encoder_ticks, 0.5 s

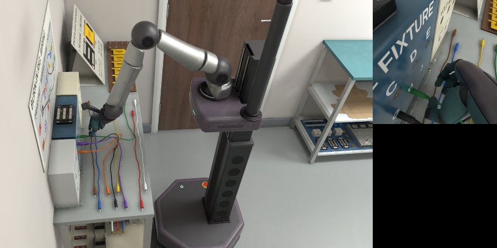R joints -5 60 1 100 89 -29 9, 588 -25 70, 41 19 -89, 5 -98 -19, 11, tips 17 29 107, 18 66 108, 7 43 74, -10 40 66, -21 39 60. Torso joints 857. Base. Camera 495 1208 1295, -20 -70 -68, -98 17 11
1987,2728,2060,3183,3063,1719,2145,11,17,29,107,18,66,108,7,43,74,-10,40,66,-21,39,60,857,0,0,2048

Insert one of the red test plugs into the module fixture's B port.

1976,2690,1994,3289,2882,1716,2053,11,17,28,107,17,66,108,7,43,74,-10,40,66,-22,39,59,857,0,0,2048
